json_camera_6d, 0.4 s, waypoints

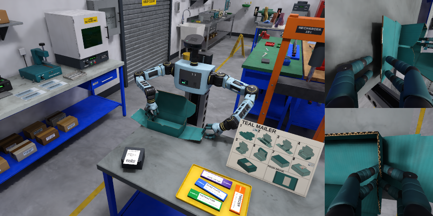R -73 74 1625, 8 88 46, -89 -15 44, 0, tips 19 -1 128, 19 12 128, -19 6 126, -19 -8 129. L 310 182 1500, -68 39 62, -58 -80 -14, 27, tips 19 22 131, 19 -22 131, -19 -22 131, -19 22 131. Base. Camera 950, 2 -86 -51
{"right": {"position": [-0.073, 0.074, 1.625], "rotation": [-0.458, 0.446, -0.769, -0.885, -0.149, 0.441], "gripper": 0.000, "thumb": [0.019, -0.001, 0.128], "index": [0.019, 0.012, 0.128], "middle": [-0.019, 0.006, 0.126], "ring": [-0.019, -0.008, 0.129]}, "left": {"position": [0.310, 0.182, 1.500], "rotation": [-0.445, 0.453, -0.773, -0.579, -0.804, -0.138], "gripper": 0.027, "thumb": [0.019, 0.022, 0.131], "index": [0.019, -0.022, 0.131], "middle": [-0.019, -0.022, 0.131], "ring": [-0.019, 0.022, 0.131]}, "base": [0.000, 0.000, 0.000]}

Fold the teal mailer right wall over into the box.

{"right": {"position": [-0.063, 0.111, 1.644], "rotation": [-0.449, 0.449, -0.772, -0.893, -0.204, 0.400], "gripper": 0.000, "thumb": [0.019, 0.000, 0.127], "index": [0.019, -0.005, 0.120], "middle": [-0.019, -0.009, 0.118], "ring": [-0.019, 0.007, 0.120]}, "left": {"position": [0.277, 0.163, 1.509], "rotation": [-0.446, 0.450, -0.774, -0.584, -0.801, -0.130], "gripper": 0.028, "thumb": [0.019, 0.022, 0.131], "index": [0.019, -0.022, 0.131], "middle": [-0.019, -0.022, 0.131], "ring": [-0.019, 0.022, 0.131]}, "base": [0.000, 0.000, 0.000]}
